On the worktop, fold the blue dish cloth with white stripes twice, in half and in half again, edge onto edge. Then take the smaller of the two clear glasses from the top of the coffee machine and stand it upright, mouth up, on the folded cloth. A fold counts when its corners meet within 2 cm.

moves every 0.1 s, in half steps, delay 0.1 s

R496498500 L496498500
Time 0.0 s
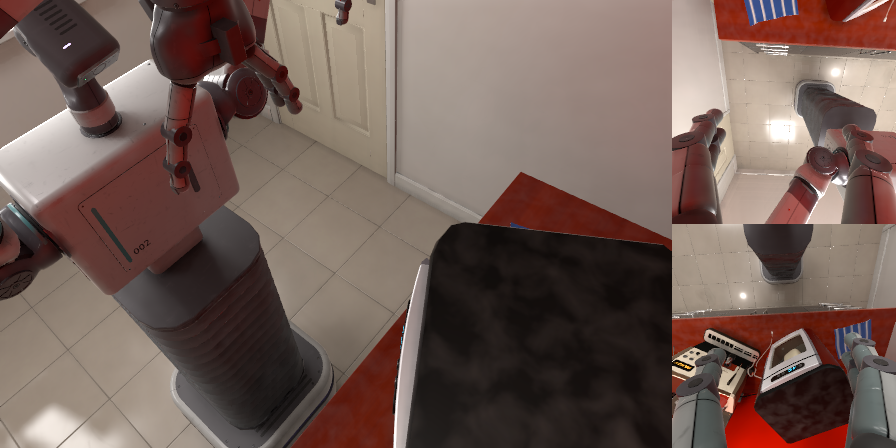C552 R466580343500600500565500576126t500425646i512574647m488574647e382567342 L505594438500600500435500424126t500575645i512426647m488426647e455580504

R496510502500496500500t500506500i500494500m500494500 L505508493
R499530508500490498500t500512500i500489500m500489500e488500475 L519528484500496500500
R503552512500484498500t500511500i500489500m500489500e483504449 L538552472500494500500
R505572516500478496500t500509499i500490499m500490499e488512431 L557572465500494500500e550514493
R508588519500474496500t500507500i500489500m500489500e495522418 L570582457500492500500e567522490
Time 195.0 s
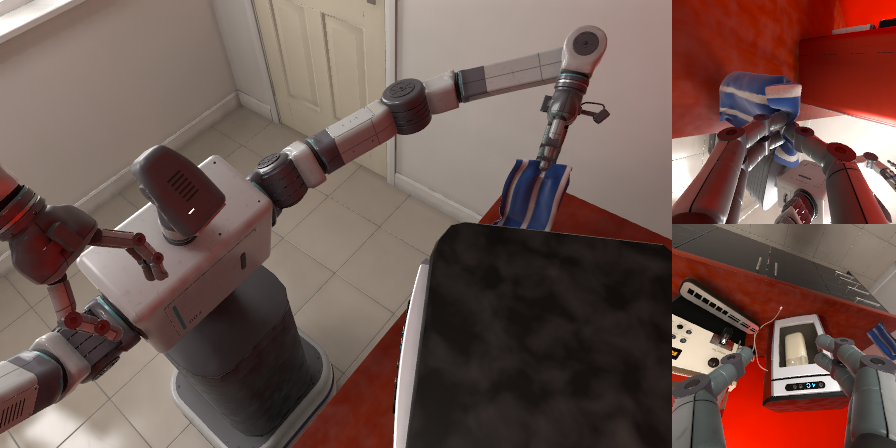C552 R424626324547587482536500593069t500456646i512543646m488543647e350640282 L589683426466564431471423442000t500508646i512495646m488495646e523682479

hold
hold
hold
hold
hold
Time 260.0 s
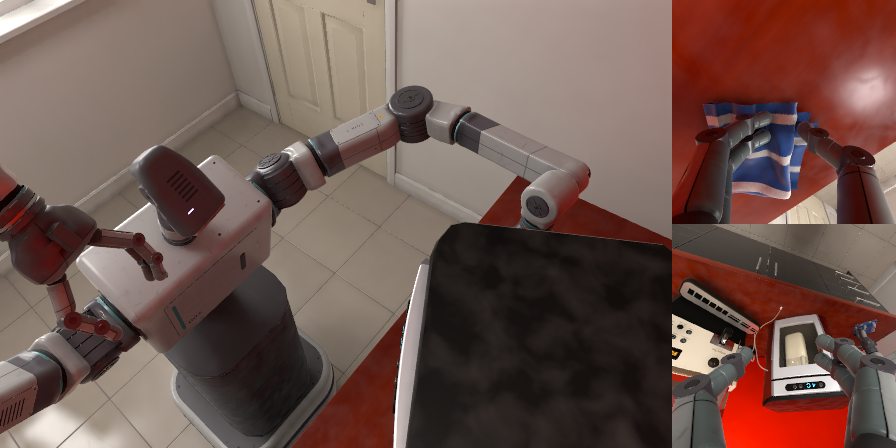C552 R424626324547587482536500593069t500456646i512543646m488543647e350640282 L577733396494600500400494494025t500522646i512480647m488479647e526683473

L506498501t500495500i500505500m500505500
Lt500495500i500505500m500505500
Lt500495500i500505500m500504500
Lt500495500i500505500m500505500
Lt500495500i500505500m500505500
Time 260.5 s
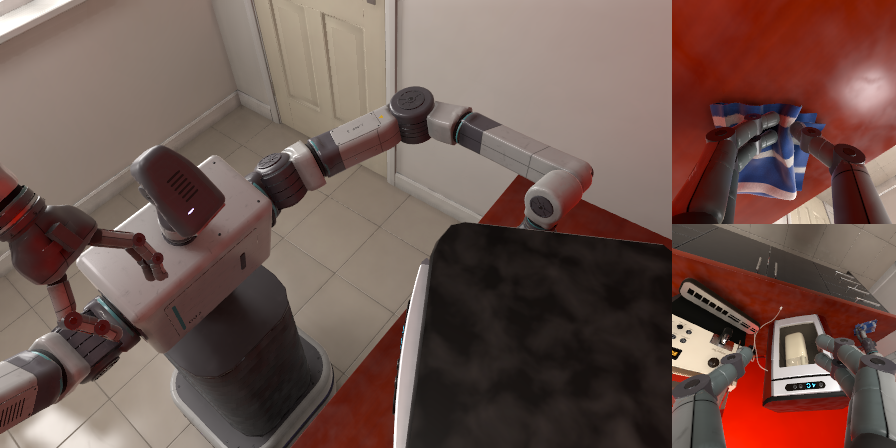C552 R424626324547587482536500593069t500456646i512543646m488543647e350640282 L579733397494600500400494494010t500514646i512488646m488486646e526683472

Lt500495500i500505500m500505500
Lt500495500i500505500m500505500
Lt500495500i500505500m500505500
Lt500494500i500505500m500505500
Lt500494500i500506500m500506500
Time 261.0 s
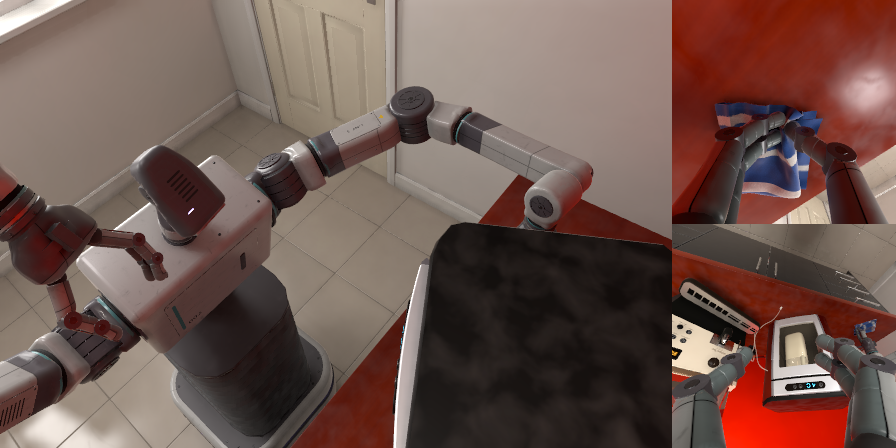C552 R424626324547587482536500593069t500456646i512543646m488543647e350640282 L579733397494600500400494494000t500509646i512494647m488491647e526683472

Lt500498499i500506499m500507499
L498490500t500495498i500504499m500506499
L500480500t500486494i500509496m500510496
L504466500t500476488i500516491m500517491
L508458499t500469481i500523487m500523487
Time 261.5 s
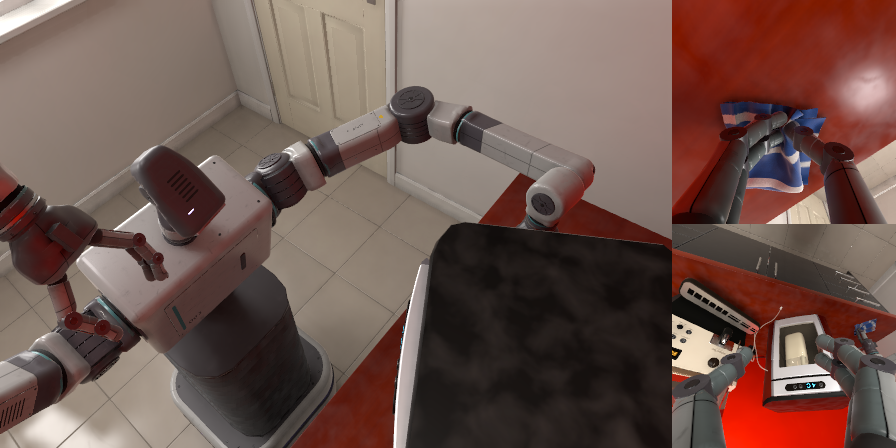C552 R424626323547587482536500593069t500456646i512543646m488543647e350640282 L579731397494600500400494494000t500508647i512495648m488493648e526683472

L506466499m500523487
hold
hold
hold
hold
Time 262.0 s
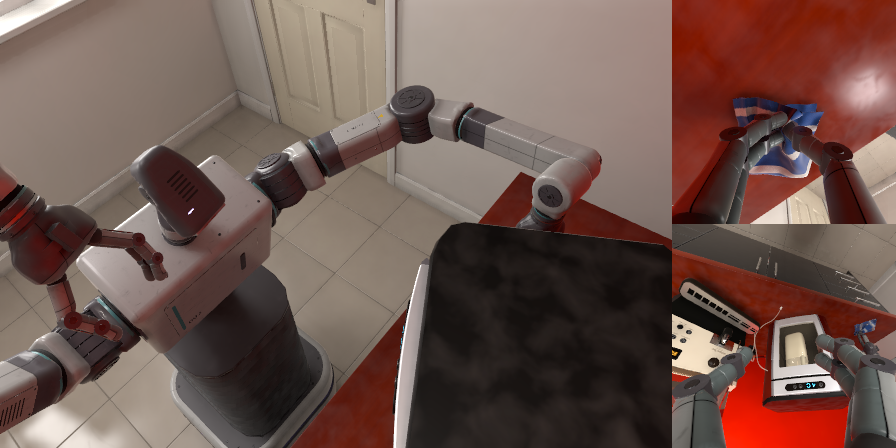C552 R424626324547587482536500593069t500456646i512543646m488543647e350640282 L581726397494600500400494494000t500507647i512496648m488494648e526681470

hold
hold
hold
hold
hold
